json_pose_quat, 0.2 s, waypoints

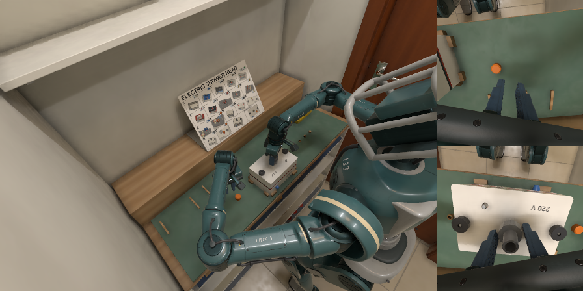R 398 10 144, 0 1 -100, -33 95 1, 43. L 431 262 144, 0 0 -100, 33 95 0, 20. Base. Camera 48 534 936, 56 -38 -74, -66 -74 -13
{"right": {"position": [0.398, 0.010, 0.144], "rotation": [0.000, 0.165, -0.986, -0.003], "gripper": 0.043}, "left": {"position": [0.431, 0.262, 0.144], "rotation": [0.001, 0.165, 0.986, -0.002], "gripper": 0.020}, "base": [0.000, 0.000, 0.000]}

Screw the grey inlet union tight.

{"right": {"rotation": [0.000, 0.185, -0.983, -0.003], "gripper": 0.044}, "left": {"position": [0.431, 0.261, 0.144], "rotation": [-0.001, 0.171, 0.985, -0.003]}}
